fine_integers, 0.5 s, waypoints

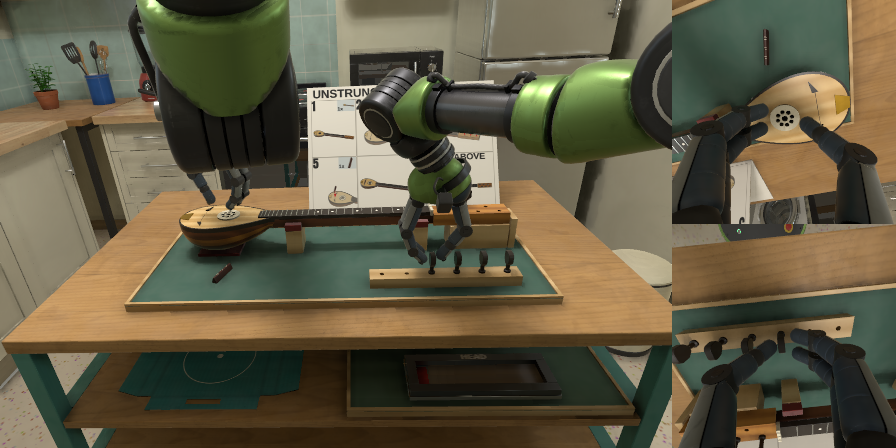R 485 51 951, 0 4 -100, -1 100 4, 15, tips 0 -17 145, 12 15 146, -12 16 147. L 599 411 1005, 0 0 -100, 35 94 0, 34, tips 0 26 145, 12 -25 146, -12 -25 147. Base. Camera -102 162 1289, 90 6 -44, 4 -100 -5
48452,5123,95141,-167,31389,695,1503,0,-1661,14538,1151,1534,14641,-1152,1570,14665,59863,41077,100486,-5647,-30889,22,3398,0,2611,14541,1152,-2497,14644,-1152,-2495,14661,0,0,0

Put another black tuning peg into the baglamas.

48358,4772,94349,-175,31385,701,1521,0,-1622,14555,1152,1518,14620,-1151,1523,14654,59846,41050,100507,-5648,-30889,15,3382,0,2620,14536,1151,-2510,14638,-1152,-2507,14655,12,7,-2
